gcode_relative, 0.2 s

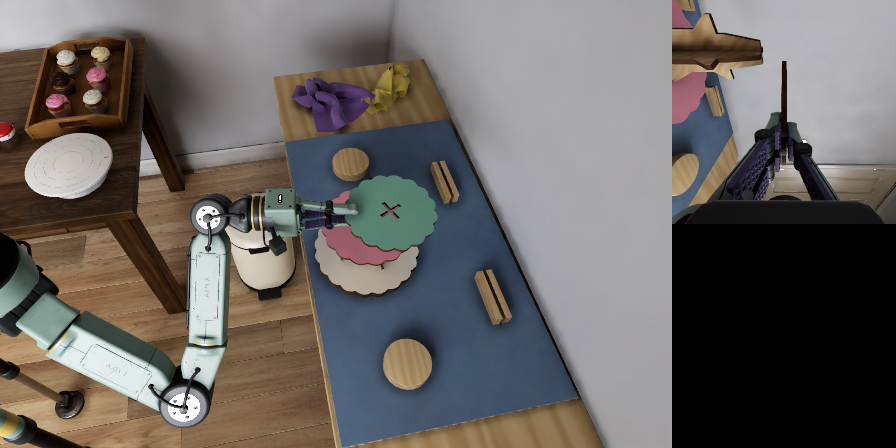R 837 19 300, 99 -17 0, 0 0 100, 5. Base. Camera 716 -473 999, 11 55 -82, 98 -19 0

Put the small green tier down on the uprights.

G91 G1 X-2.0 Y30.7 Z-2.0 A-0.2 B-0.3 C-1.2 S0.0
